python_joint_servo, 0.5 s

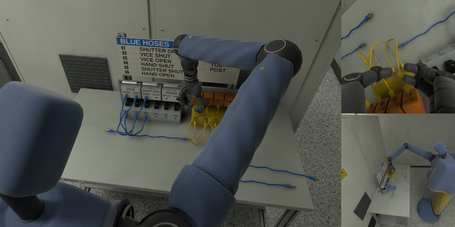R joints 111 30 -122 90 -78 18 90, 829 -252 177, -8 -12 -99, 55 82 -15, 22, tips 0 -23 159, 15 22 160, -15 21 160. Torso joints 762. Base. Camera -105 -270 1073, 70 10 -71, 14 -99 0
arm.servo_j([1.930, 0.516, -2.122, 1.566, -1.359, 0.307, 1.562])
arm.gripper.move(0.022)
arm.move_thumb(0.000, -0.023, 0.159)
arm.move_index(0.015, 0.022, 0.160)
arm.move_middle(-0.015, 0.021, 0.160)
torso.move(0.762)
base.move(0.000, 0.000, 0.000)

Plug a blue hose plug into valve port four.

arm.servo_j([1.904, 0.630, -2.045, 1.730, -1.280, 0.241, 2.421])
arm.move_thumb(0.000, -0.024, 0.159)
